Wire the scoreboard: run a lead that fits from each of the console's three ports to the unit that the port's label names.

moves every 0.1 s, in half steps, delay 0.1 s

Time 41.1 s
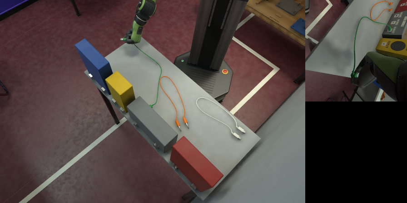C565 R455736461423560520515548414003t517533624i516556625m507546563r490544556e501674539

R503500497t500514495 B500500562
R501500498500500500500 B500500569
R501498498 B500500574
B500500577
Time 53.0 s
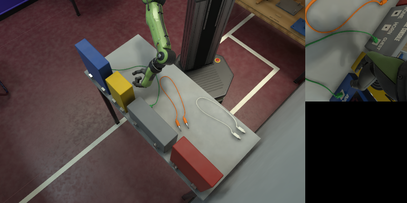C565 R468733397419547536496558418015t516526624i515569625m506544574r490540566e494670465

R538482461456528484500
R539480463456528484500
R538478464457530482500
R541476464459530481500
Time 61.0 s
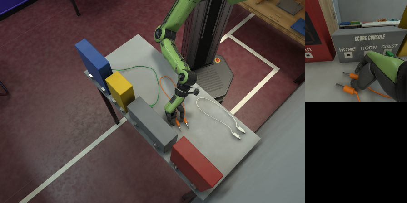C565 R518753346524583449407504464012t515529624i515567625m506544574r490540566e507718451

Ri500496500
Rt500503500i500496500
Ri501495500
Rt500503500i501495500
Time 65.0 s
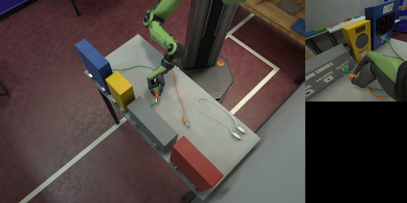C565 R487735382502574432403518517003t515534624i516558625m507544564r490543557e491715479

B500500435
B500500445
B500500458
R501498498 B500500473
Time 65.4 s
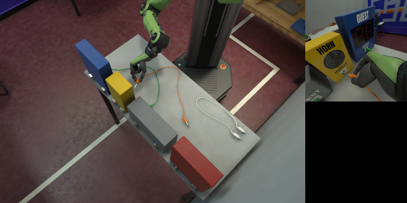C565 R470735399491574433407518531003t515534624i516558625m507544564r490543557e488715493

hold
R503498497
R503500497
hold
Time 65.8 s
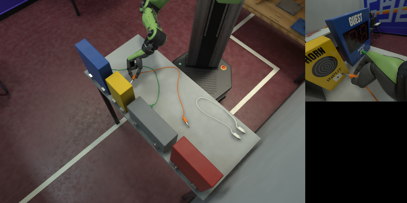C565 R467735402489574433408518534003t515534624i516558625m507544564r490543557e488715498

hold
hold
R503502497497510495500
R505504494495520488500
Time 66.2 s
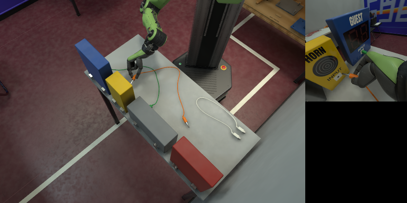C565 R467735402489574433408518535003t515534624i516558625m507544564r490543557e488715497

R512508486493528481500
R520514480492532475500
R525522471493534471500
R526528467496534471500
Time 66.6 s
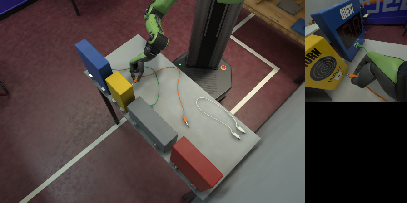C565 R470737399487572432421534551003t515534624i516558625m507544564r490543557e494720490

R520526470499526476500
R512520479500518484500
R506512490499510492500
R503506497500504497500
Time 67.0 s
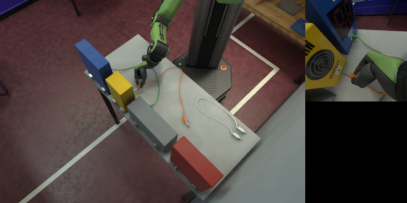C565 R473743393486573433439546564003t515534624i516558625m507544564r490543557e502723477

R500502500501502498500
hold
hold
hold
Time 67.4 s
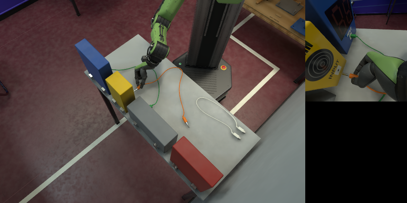C565 R473743393486574434439546565003t515534624i516558625m507544564r490543557e502723477

hold
hold
R500498500
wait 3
R497498500
R494500500503502500500
R491502498504504498500
R490502497504504498500
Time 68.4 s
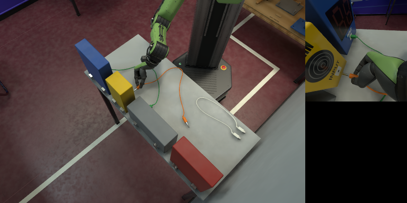C565 R472743393485574435440546566003t515534624i516558625m507544564r490543557e502723476

R490502497503504500500
R491500498503502500500
R493500496
hold
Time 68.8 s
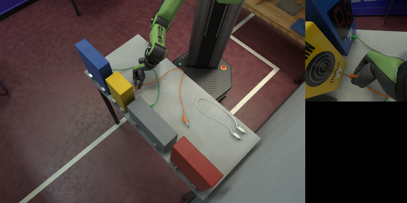C565 R470743392484576437442544568003t515534624i516558625m507544564r490543557e501722474

R497500497
R497498497
R497498497
R497500497
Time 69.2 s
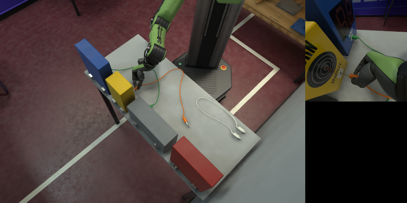C565 R469743392484576437442544568003t515534624i516558625m507544564r490543557e501722473

R495500496
R495500496
R495498496
R495498496
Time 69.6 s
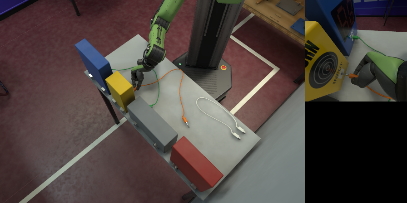C565 R469743391484576437442544568003t515534624i516558625m507544564r490543557e501721472

R495498496
R495500496
R494500495
R492500494
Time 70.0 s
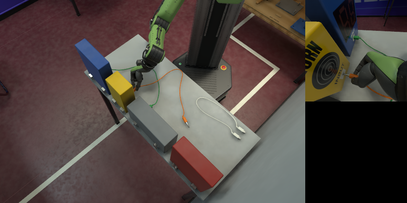C565 R468743390484576437442544568003t515534624i516558625m507544564r490543557e501721472

R492500494500500500500
R492500494
R494498495
Rt502508498i501493498
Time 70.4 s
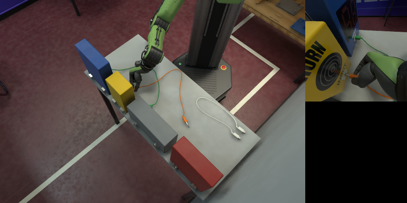C565 R466743389484576437442544568003t514534624i516559625m507544564r490543557e500720470

R497500497t502510497i501491497
Rt503511497i502490497
Rt503512496i502488496m500501499r500500499
Rt503514495i502486495
